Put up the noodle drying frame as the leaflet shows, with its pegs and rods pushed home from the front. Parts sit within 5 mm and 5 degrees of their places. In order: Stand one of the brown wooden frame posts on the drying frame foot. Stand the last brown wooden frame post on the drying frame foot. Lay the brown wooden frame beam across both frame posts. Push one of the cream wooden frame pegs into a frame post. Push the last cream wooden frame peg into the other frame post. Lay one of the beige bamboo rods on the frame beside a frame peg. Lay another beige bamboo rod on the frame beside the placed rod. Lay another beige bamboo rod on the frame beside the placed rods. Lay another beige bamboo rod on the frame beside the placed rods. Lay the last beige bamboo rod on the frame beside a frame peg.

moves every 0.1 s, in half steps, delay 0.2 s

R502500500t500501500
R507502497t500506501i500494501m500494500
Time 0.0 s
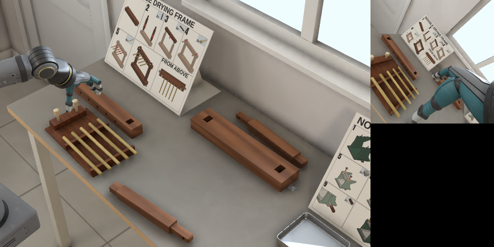C541 R429748558500600500565500576080t513490603i518589604m503589605e344709503

R512508492504500503500t500511501i500489501m500488500
R524518480507500507500t500508501i500487501m500488500
R534530465510500512500t500506500i500496500m500495500
R549544452513500517500t500504500i500496500m500496500
R561554439515500519500t500502500i500501500m500499500
R568560433517500521500t500511501i500493500m500495500
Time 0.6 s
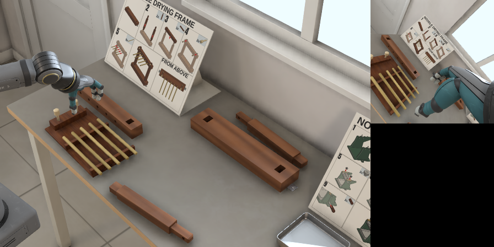C541 R432751555496600504565499576064t513501605i518577606m503578605e348709503

R569562429519500521500t500502500i500499500m500498500
R569564429519500521500t500511500i500493500m500496500
R569564431519500521500t500497499i500502500m500501500
R568564433519500521500m500501500
R571562431519500521500
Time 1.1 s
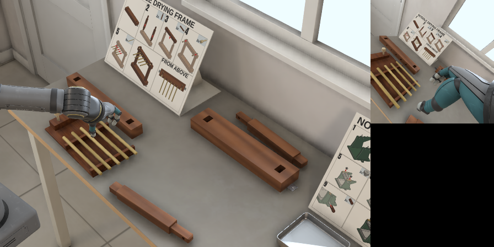C541 R445763542481597516565500576050t513509605i518571606m503573605e364708512

R571562431520502524500
R573560429520502524500t500499500
R571562431520502524500
R571564431519500521500
R566566434519500521500
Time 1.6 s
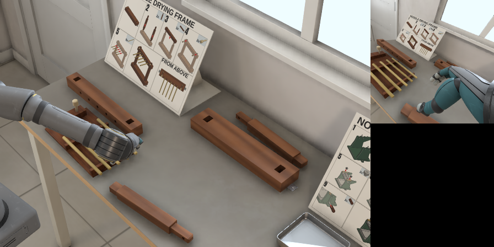C541 R459775528466589529565500576058t513504604i518575606m503575605e391718518

R563566438517500519500
R552566446515500517500
R542566456512500512500
R527564472509500510500
R517560487
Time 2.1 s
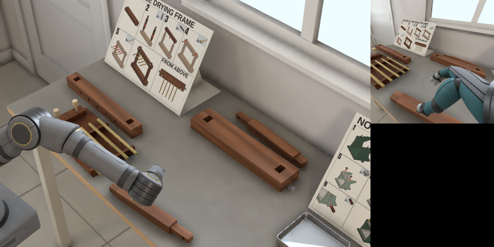C541 R471788515454579539565500576058t513504604i518575606m503575605e411737509

R507548495
R502536500
R500520500
R500510502
hold
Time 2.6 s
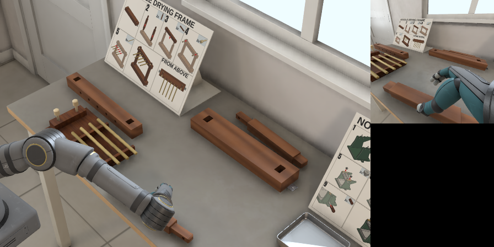C541 R474798513451577542565500576058t513504604i518575606m503575605e414744506

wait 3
R500500500
R500502500
R500506502
R497514504
R495520507
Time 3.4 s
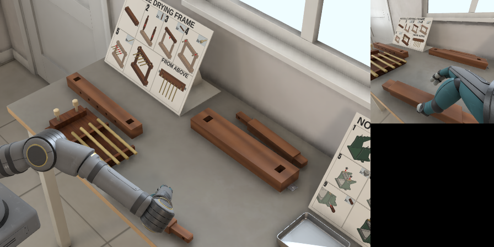C541 R474799513451577542565500576058t513504604i518575606m503575605e414744506

R493526507
R492530509
R492534509
R492534511
R492532509
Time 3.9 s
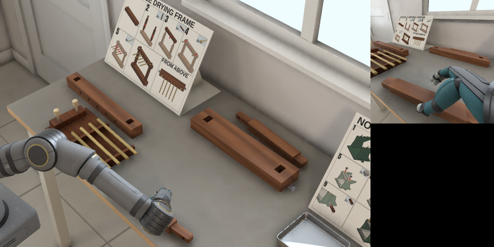C541 R473804514451577542565500576058t513504604i518575606m503575605e415744507

R492528509
R495522507
R497516506
hold
hold
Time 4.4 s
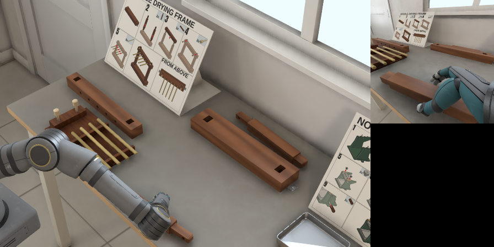C541 R471810515451577542565500576058t513504604i518575606m503575605e415745508

hold
hold
Rt500506500i500497500m500495500
hold
Ri500497500m500495500
Rt500505500i500497500m500495500
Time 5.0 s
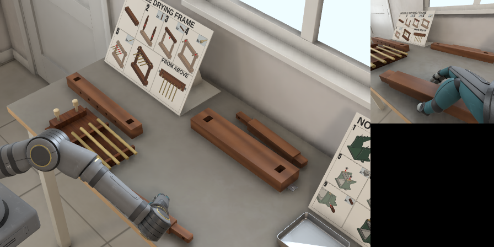C541 R471811516451577542565500576051t513508604i518573606m504571605e415745508

Rt500505500i500496500m500495500
Rm500495500
Rt500504500i500496500m500495500
Rt500504500i500495500m500495500
Ri500495500m500495500
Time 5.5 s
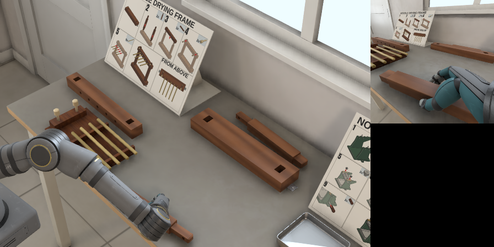C541 R471811516451577542565500576039t513514604i518568606m504564605e415745508

Rt500504500i500494500m500495500
Rt500499500i500494500m500495500
Ri500493500m500500499
Ri500493500
Rt500501500i500498500m500499500
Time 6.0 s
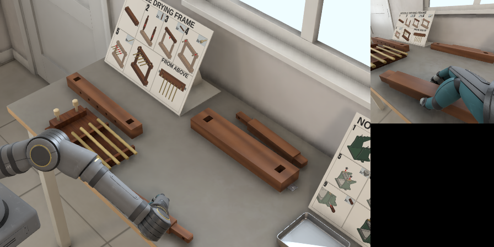C541 R471811516451577542565500576032t513514605i518559606m504559606e415745508

Rt501517497i500490497m500493499
Rt503532490i499481493m500489497
Rt504540484i499475489m500486495
hold
Rt504539483i500474488m501486494
R500496502i500474489
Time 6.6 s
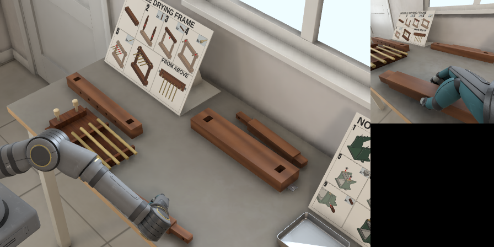C541 R471811516451577542565500576027t512517604i516557605m503557605e415745508

R502492502
R502482500
R502474500
R502462500498500498500
R501454504497500495500
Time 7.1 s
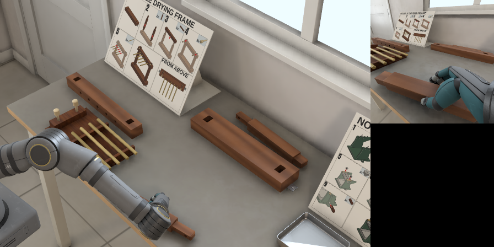C541 R471809516451577542565500576027t511517604i521556605m505558605e415745508

R502446511491500490500t508540483m499485494e480464521
R503442517488500486500
R506438521483500481500
R508434526480500476500
R509432528476500474500
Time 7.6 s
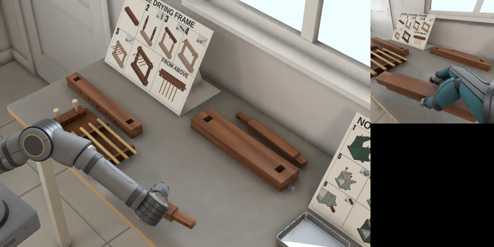C541 R472799518457582537565500576027t512516605i521556605m504557605e411737512

R511432528476500472500
R511432528476500472500
R511432528476500472500
R511434530476500472500t507540482
R510438534474500471500
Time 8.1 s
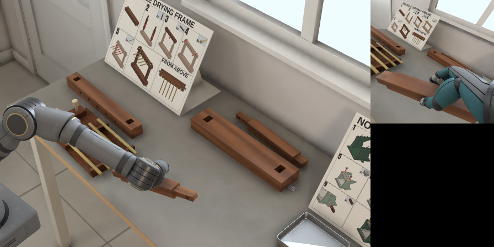C541 R475786523474594523565500576027t512516605i521556605m503557605e401726518

R513444541474500471500
R516452547474500471500
R519460556476498472500
R520468562476498472500
R519474566476500472500
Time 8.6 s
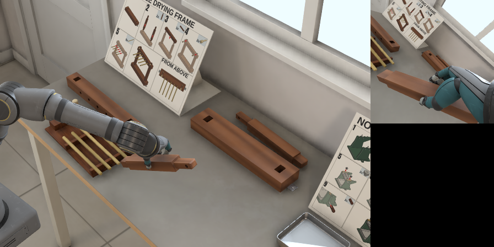C541 R478775530493600505565500576027t514516605i521556605m503557605e391719523

R521478567477500470500e466486533
R521482565477500470500
R521482565477500470500
R521482565474500471500t506540482i496474488
R521480567474500471500
